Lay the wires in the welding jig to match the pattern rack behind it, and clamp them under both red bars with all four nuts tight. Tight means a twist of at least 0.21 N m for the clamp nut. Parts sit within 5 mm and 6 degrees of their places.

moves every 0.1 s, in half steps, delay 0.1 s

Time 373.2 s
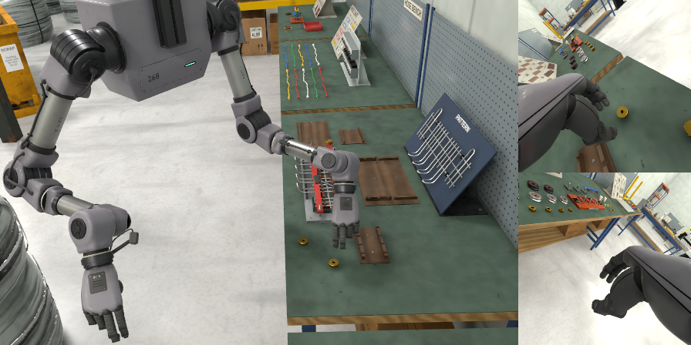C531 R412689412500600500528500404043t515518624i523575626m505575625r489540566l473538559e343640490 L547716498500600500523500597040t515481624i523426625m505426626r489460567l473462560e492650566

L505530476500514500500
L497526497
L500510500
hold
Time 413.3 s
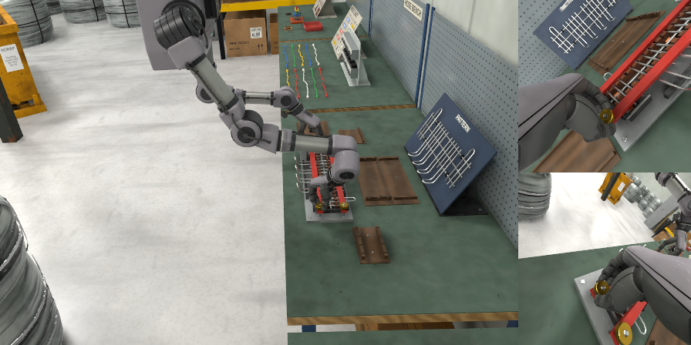C531 R537722555500600499462500593023t514528624i522566625m505567625r489540564l473538558e475649550 L541722671500600501411500546025t515474624i522434625m505434625r489460566l473462559e445656677

R501500499501606499500t502513497i499492498m500492498r500500497l500500498 L501498501499606501500t501486497i499507498
R501500499501606499500m500493498l500500498 L501498501499606501500t500486496m500507498r500500497
R501500499501604499500r500500497l500500498 L503498500497604500500r500500497l500500498
R500500497500602497500r500501497l500500498 L503498500499604501500l500500498
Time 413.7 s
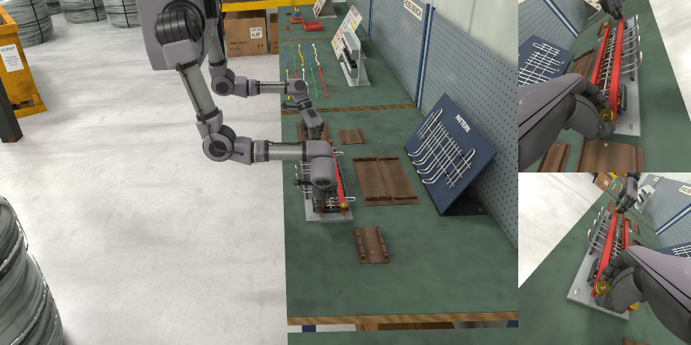C531 R537722555499600500538500593022t515529624i522566625m505565625r489540561l473538555e453655548 L541722671500600501469499595023t516472624i522434625m505435625r489460562l473462556e462653685

R500500497499602499500 L504498499499604501500r500500497l500500498
R500500497499604499500r500501497l500501498 L504498499499606501500l500499498
R500500497499604499500 L503498497500606500500
R500500497499596499500t501510497i499493498m500495498 L503498497501596501500t500490498i500505499m500505498r500500498
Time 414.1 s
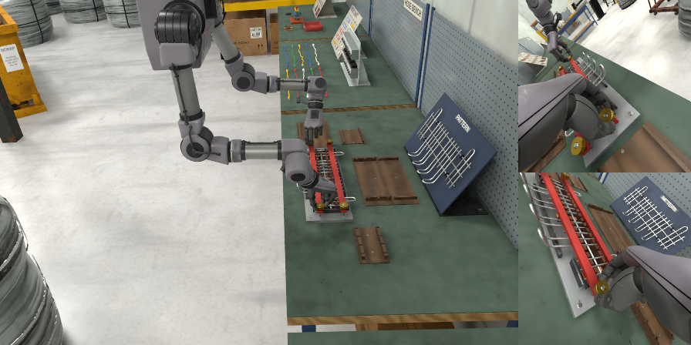C531 R537722555499600501591500542022t515529624i522566625m505566625r488541557l473538553e439656561 L541723672501600500543500590023t516472624i522434625m505435625r489460559l473462554e483648677

R501498499499560499500t500503499i500498499m500498499r500500501l500499500 L502496496501560501500t500497499i500502499m500502499r500499500l500501500
R501496499497510500500t499500500i500501500m500501500l500499501 L502494496501512501500t500501500i500499500m500499500r500500501l500501501
R500496497497460500500t500499500 L502494496501462501500
R500494497500426500500i500501500m500501500 L501494499501426501500t499500500i500499500
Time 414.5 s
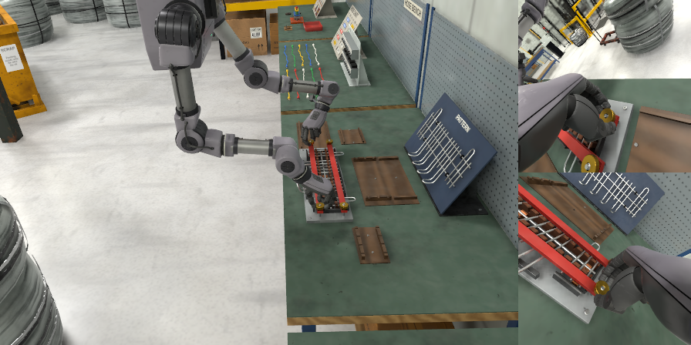C531 R537722555500600500599500513025t515527624i522568625m505567625r488542558l473538553e437656565 L542722671501600500567500574026t516474624i522433625m505434625r489460559l473462554e487646675

R500494497500410500500m500501500 L497496500500412500500t500501500i500499500m500498500
R500496500500402500500t500498500i500502500m500503500 L497498500499406501500t500502500i500497500m500497500
R499498501501404501500t500495500i500504500m500505500r500499503l500500502 L499500501497406500500t501504500i500496500m500495500
R500498500503402500500i500505500r500499505l500500504 L499500501499404499500
